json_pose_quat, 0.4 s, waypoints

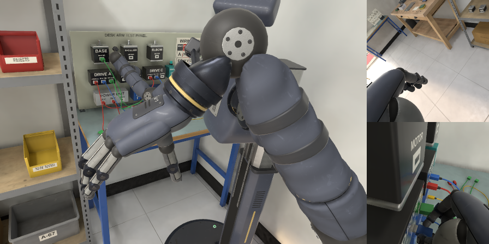R 413 -696 201, 8 -49 -87, -96 -27 6, 5, tips 16 33 124, 16 60 125, 7 45 63, -10 43 56, -22 41 51. L 389 470 431, 0 0 -100, -100 0 0, 96, tips 15 12 123, 21 -106 124, 4 -106 125, -13 -107 122, -28 -104 102. Base. Camera 389 745 666, -19 -87 -46, -98 17 9
{"right": {"position": [0.413, -0.696, 0.201], "rotation": [0.180, 0.775, -0.577, 0.187], "gripper": 0.005, "thumb": [0.016, 0.033, 0.124], "index": [0.016, 0.060, 0.125], "middle": [0.007, 0.045, 0.063], "ring": [-0.010, 0.043, 0.056], "little": [-0.022, 0.041, 0.051]}, "left": {"position": [0.389, 0.470, 0.431], "rotation": [0.000, 0.707, -0.707, 0.002], "gripper": 0.096, "thumb": [0.015, 0.012, 0.123], "index": [0.021, -0.106, 0.124], "middle": [0.004, -0.106, 0.125], "ring": [-0.013, -0.107, 0.122], "little": [-0.028, -0.104, 0.102]}, "base": [0.000, 0.000, 0.000]}

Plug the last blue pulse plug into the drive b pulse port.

{"right": {"position": [0.419, -0.707, 0.203], "gripper": 0.000, "thumb": [0.021, 0.071, 0.104], "index": [0.024, 0.022, 0.104], "middle": [0.007, 0.045, 0.064], "little": [-0.021, 0.041, 0.051]}, "left": {"position": [0.390, 0.470, 0.431]}, "base": [0.000, 0.000, 0.001]}
